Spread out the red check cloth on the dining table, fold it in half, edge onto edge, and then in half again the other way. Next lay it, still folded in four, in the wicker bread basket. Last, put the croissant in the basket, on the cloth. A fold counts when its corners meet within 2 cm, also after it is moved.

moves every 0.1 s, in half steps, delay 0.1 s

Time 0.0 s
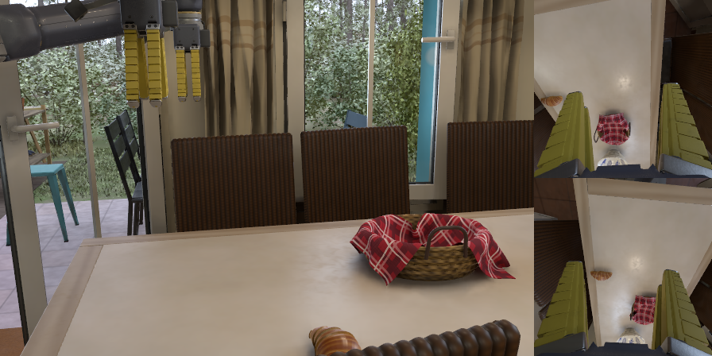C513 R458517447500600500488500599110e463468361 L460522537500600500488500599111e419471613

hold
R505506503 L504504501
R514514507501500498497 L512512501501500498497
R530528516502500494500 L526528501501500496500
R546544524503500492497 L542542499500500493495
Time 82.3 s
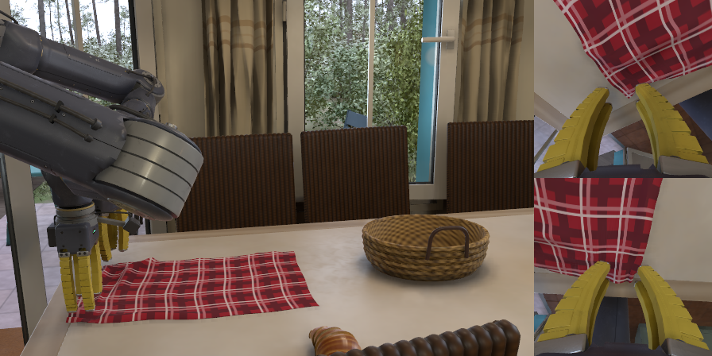C513 R418603470500600500512500401047e468530402 L412603527500600500469500405044e417520611

R502484504 L504484498
hold
hold
hold
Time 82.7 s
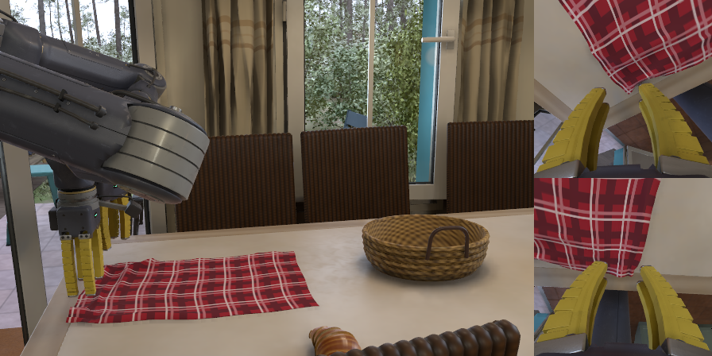C513 R418599471500600500512500401051e469528402 L413599527500600500469500405051e418519611

hold
R497512498500500500479 L497508486500490500489
R492522494500500500461 L495518472500480500483
R490534491 L496528459500470500500
R491538492 L498534453500464500500e522554457
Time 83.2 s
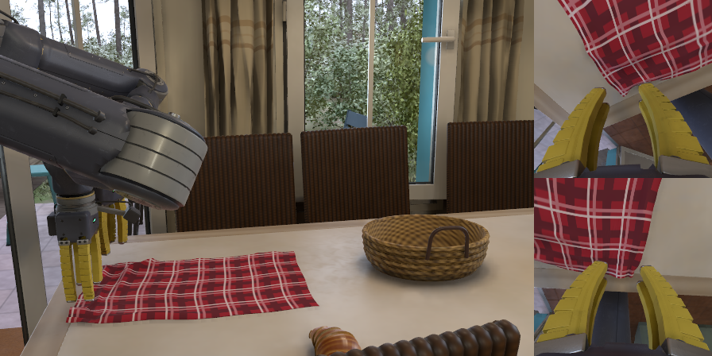C513 R417603470500600500512500401051e468531402 L412602522500600500481500402043e420525606

R491540492 L500538457500464500500e527540456
R493538493500500500471 L505540467500466500500e530520460
R497534493 L511538483500478500500e518510476
R499530490500500500507 L518532495498488499500e503508492
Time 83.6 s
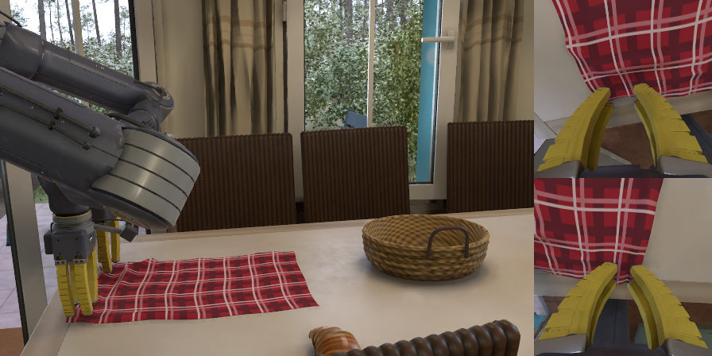C513 R416611469500600500512500401015e465536400 L413610515500600500503500400036e425531598

R499520490 L513520502e494508501
R499510490 L503510502e496502502
R500506486 L493506503e507494497
R499506480500500500500 L482504505e517484492
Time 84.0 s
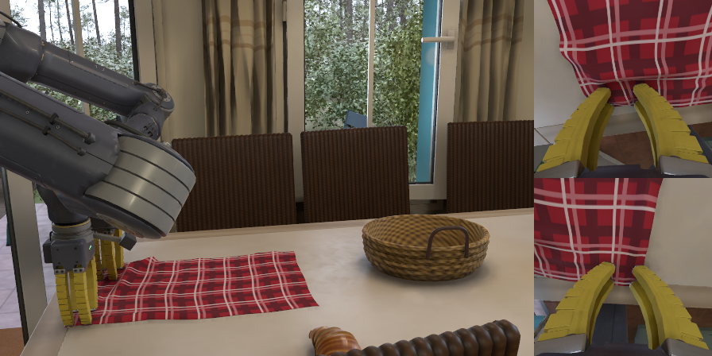C513 R416613467500600500512500401027e465537398 L414613516500600500506500400035e424532599

R500506483 L478504504e525476488
R500502486500500500506 L479502505e529472486
R499492490 L487490505e524472490
R501478496498500499510 L497476505502500501503
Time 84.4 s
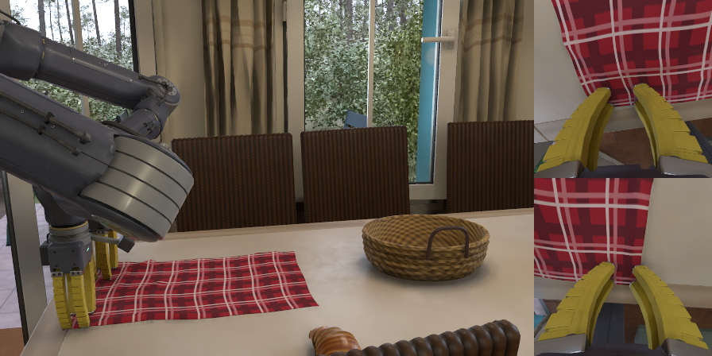C513 R416612465500600501512501401027e464537395 L411612516500600499505499400035e429527596

R502470501 L512466503
R501470506500500500516 L527460503500498500509
R502466508 L550450507500496500500
R500458514 L571442509500494500511
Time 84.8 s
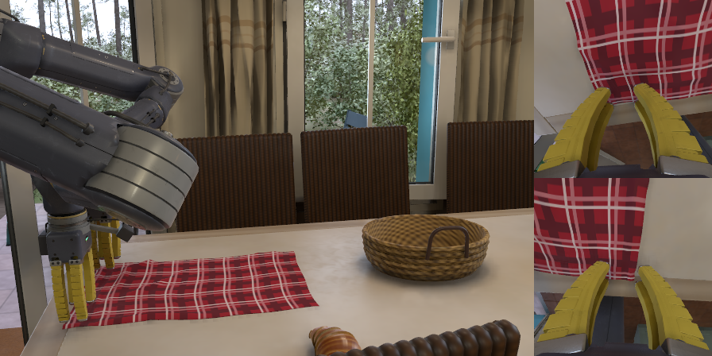C513 R416607465500600500512500401045e466534396 L414605517500600500507500400041e431521597

R500464524 L594452508
R497476529499500502504 L605470505500496500500e512448503
R498486532 L611484503e516458494
R498488532 L614488502500496500503e518466488
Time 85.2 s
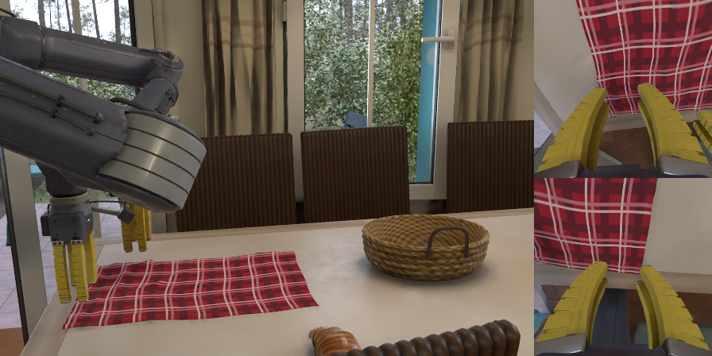C513 R415600470500600500512500401050e468530403 L436597518500600500510500400048e434507599

R498490535 L616488503
R495492535 L615490501
R497494537 L615494493
R497496537e501496542 L614500488501498498500
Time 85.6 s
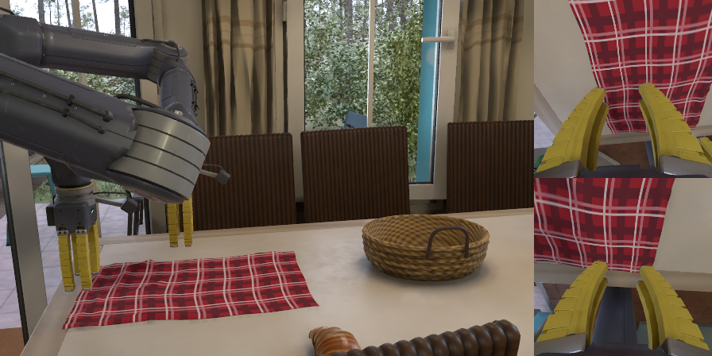C513 R415598478500600500512500401050e468530410 L460595518499600500511500401052e438503595

R496500538 L614506485
R494502537 L613508479
R494504537 L612510477
R495502540 L612510477
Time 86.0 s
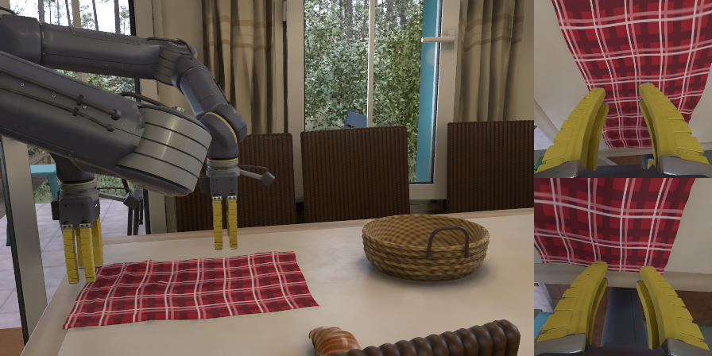C513 R414598485500600500512500401050e468530417 L481596514499600500512500401052e444503587

R495502540 L611510478
R494502537 L605508479
R495502528 L584506482
R497502519 L558506489
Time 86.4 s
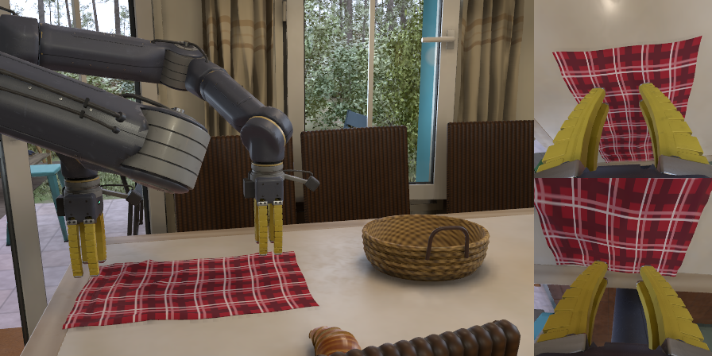C513 R413599493500600500512500401050e466531426 L504597509499600500512500401052e452506569

L529504496
hold
R500500500
hold
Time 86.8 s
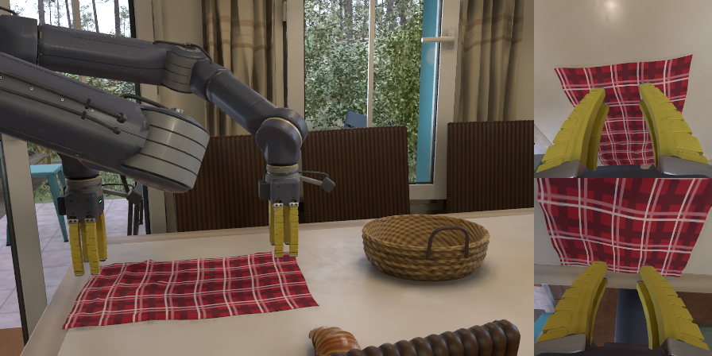C513 R413599494500600500512500401050e466531426 L508598509500600500512500401052e453507567

R500502500 L500502500
R498512499 L504512501
R497522498500498500500 L512526501500498500500
R495536497500496500500 L519544501500496500500
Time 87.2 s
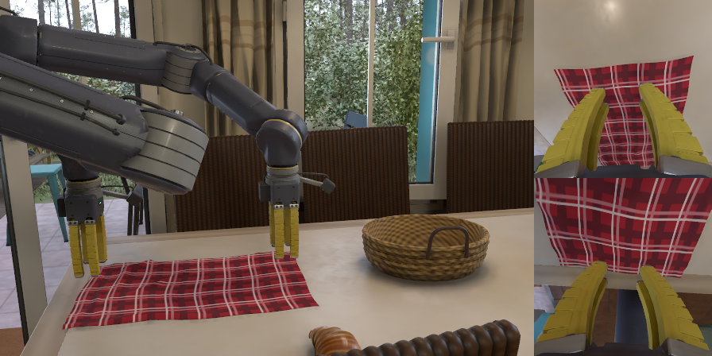C513 R412601494499600500513500401050e466533426 L509600509500600500512500401052e453508565

R493544496501494498500 L521552502500494500500
R496546495 L516550501
R497540498500498500500 L509542501
R500530500 L503530502
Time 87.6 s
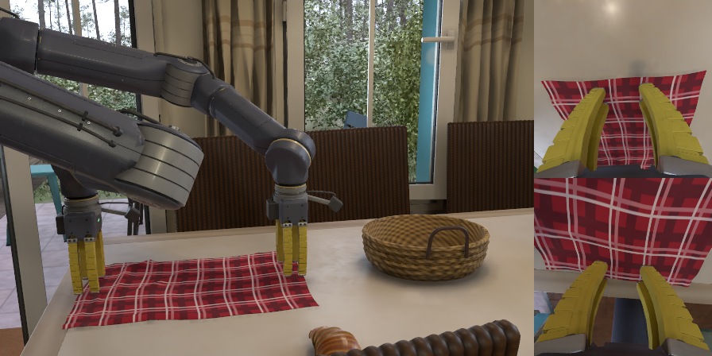C513 R412609493500600500515500401050e464537425 L512609509500600500515500401052e453514561

R500520500500500500491 L502520501498500499489
R501510498 L501510498
R501506496500500500490 L499506497500500500490
L501506496
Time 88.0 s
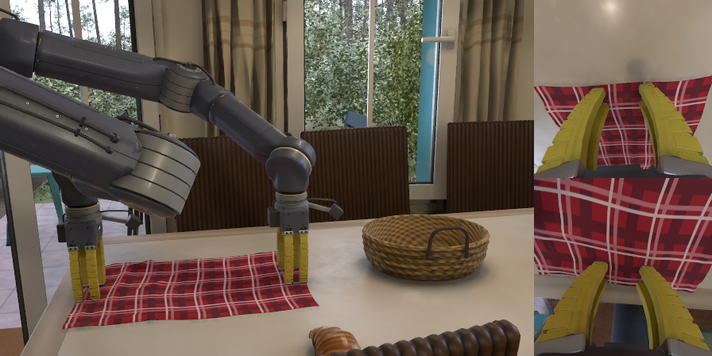C513 R412612493500600500515500401047e463539425 L513612509500600500515500401052e453517560

R501508496500500500490 L499506494
R501508496500500500490 L498508496500500500490
R501508496500500500490 L499508497500500500490
R501508496498500499490 L498508496500500500490
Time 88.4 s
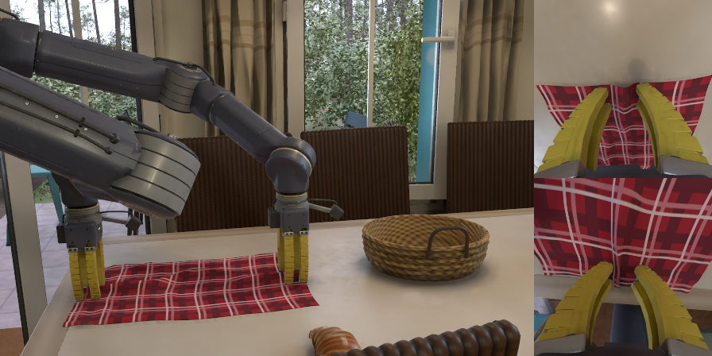C513 R412613492500600500516500401028e463540424 L513612508500600500515500401043e453517559

R502508494498500499490 L498510496499500502490
R502510494500502500490 L498510496499500502490
R502508494500502500490 L499510497500500500490
R502508497500500500491 L499510497500500500490
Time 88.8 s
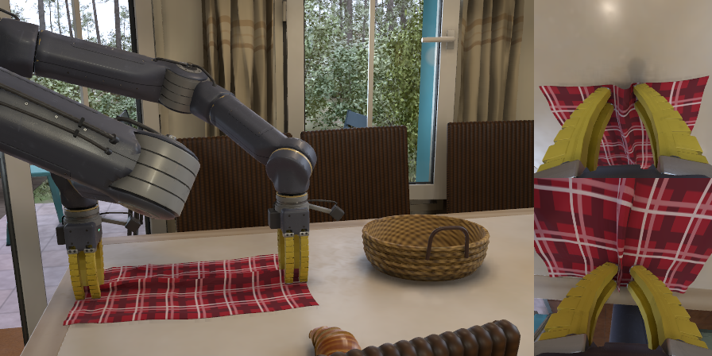C513 R412613492500600500515500401015e463540424 L513613507500600500515500401035e453518559

R502508497500500500494 L498510499500500500490
R502506497500500500495 L498510499501500503490
L497510501501500503490
R502504497 L498508499500498500490
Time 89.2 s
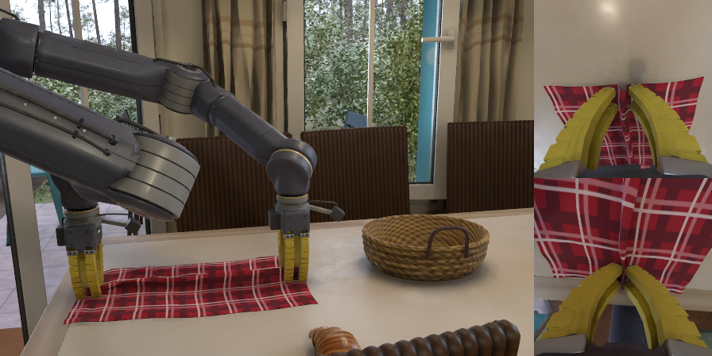C513 R412613491500600500516500401003e463540423 L513613507500600500515500401017e454518558

R501504496 L498506499500500500491
R502502497 L497504498500500500494
R502500497 L498502499500500500495
L497500501
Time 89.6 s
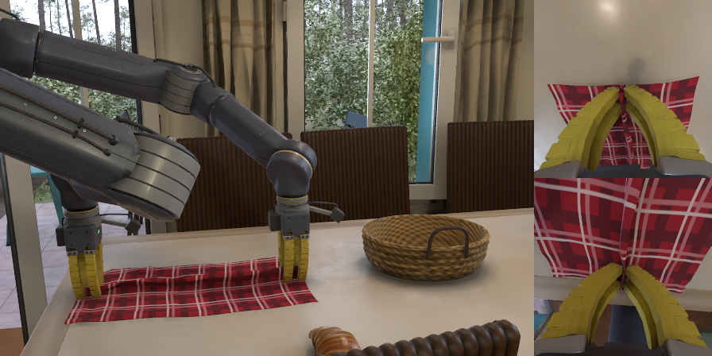C513 R412613491500600500516500401003e463540422 L513613506500600500515500401002e454518558

hold
L500500500
hold
R500502500500500500505 L500500500500500500506
R500504500 L500502500
